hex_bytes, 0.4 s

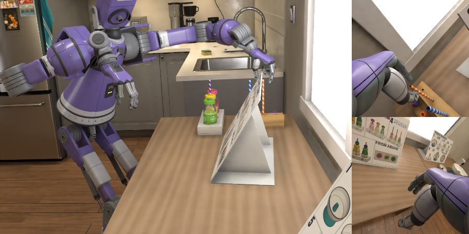R -190 322 1293, 0 100 1, 65 1 -76, 67, tips 15 6 125, 24 88 126, 7 88 125, -10 40 66. L 348 348 1639, 0 100 0, -90 0 44, 16, tips 15 -25 124, 15 -68 126, 7 -43 74, -10 -40 66. Base. Camera 548, -2 28 96, 100 6 0

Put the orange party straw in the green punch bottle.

8008008008008008004DA80080080080080080080080080080080080080180083E800800800D5F800800800800800800800800800800800800800800800
